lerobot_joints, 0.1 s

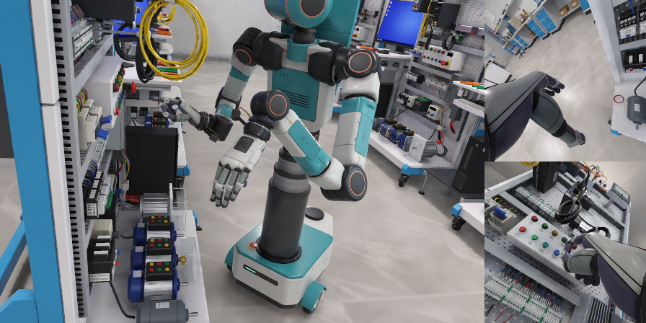R joints -24 32 -15 138 -96 -70 94, 386 -322 610, 77 -58 -28, 22 -17 96, 0, tips 33 78 94, 29 110 116, 5 29 74, -8 26 69, -19 28 64. L joints 44 15 -28 118 12 -106 33, 562 93 576, 0 0 -100, -100 0 0, 93, tips 15 10 122, 21 -103 119, 4 -105 123, -13 -106 119, -28 -102 98. Torso joints 215. Camera 1232 524 1014, -78 -47 -41, -56 82 11
{"right_j1.pos": -23.6, "right_j2.pos": 31.6, "right_j3.pos": -15.0, "right_j4.pos": 137.9, "right_j5.pos": -95.7, "right_j6.pos": -69.8, "right_j7.pos": 94.2, "right_grip.pos": 0, "right_thumb_x.pos": 32.9, "right_thumb_y.pos": 77.6, "right_thumb_z.pos": 94.3, "right_index_x.pos": 28.9, "right_index_y.pos": 110.2, "right_index_z.pos": 116.0, "right_middle_x.pos": 5.4, "right_middle_y.pos": 28.7, "right_middle_z.pos": 74.1, "right_ring_x.pos": -7.8, "right_ring_y.pos": 25.8, "right_ring_z.pos": 68.7, "right_little_x.pos": -18.9, "right_little_y.pos": 28.3, "right_little_z.pos": 64.3, "left_j1.pos": 43.8, "left_j2.pos": 15.3, "left_j3.pos": -27.8, "left_j4.pos": 118.5, "left_j5.pos": 11.7, "left_j6.pos": -106.4, "left_j7.pos": 33.0, "left_grip.pos": 100, "left_thumb_x.pos": 15.0, "left_thumb_y.pos": 9.7, "left_thumb_z.pos": 122.0, "left_index_x.pos": 21.3, "left_index_y.pos": -103.4, "left_index_z.pos": 119.1, "left_middle_x.pos": 4.0, "left_middle_y.pos": -104.9, "left_middle_z.pos": 122.9, "left_ring_x.pos": -12.6, "left_ring_y.pos": -105.6, "left_ring_z.pos": 119.4, "left_little_x.pos": -28.4, "left_little_y.pos": -101.5, "left_little_z.pos": 98.4, "t1.pos": 215.2}

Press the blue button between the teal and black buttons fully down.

{"right_j1.pos": -23.3, "right_j2.pos": 31.6, "right_j3.pos": -15.0, "right_j4.pos": 137.9, "right_j5.pos": -95.5, "right_j6.pos": -69.5, "right_j7.pos": 94.0, "right_grip.pos": 0, "right_thumb_x.pos": 32.9, "right_thumb_y.pos": 77.6, "right_thumb_z.pos": 94.3, "right_index_x.pos": 28.9, "right_index_y.pos": 110.2, "right_index_z.pos": 116.0, "right_middle_x.pos": 5.4, "right_middle_y.pos": 28.6, "right_middle_z.pos": 74.0, "right_ring_x.pos": -8.1, "right_ring_y.pos": 25.8, "right_ring_z.pos": 68.6, "right_little_x.pos": -18.1, "right_little_y.pos": 28.4, "right_little_z.pos": 64.1, "left_j1.pos": 43.8, "left_j2.pos": 15.4, "left_j3.pos": -27.6, "left_j4.pos": 118.4, "left_j5.pos": 11.8, "left_j6.pos": -106.3, "left_j7.pos": 33.0, "left_grip.pos": 100, "left_thumb_x.pos": 15.0, "left_thumb_y.pos": 9.7, "left_thumb_z.pos": 122.0, "left_index_x.pos": 21.3, "left_index_y.pos": -103.4, "left_index_z.pos": 119.1, "left_middle_x.pos": 4.0, "left_middle_y.pos": -104.9, "left_middle_z.pos": 122.9, "left_ring_x.pos": -12.6, "left_ring_y.pos": -105.6, "left_ring_z.pos": 119.4, "left_little_x.pos": -28.4, "left_little_y.pos": -101.5, "left_little_z.pos": 98.4, "t1.pos": 215.2}
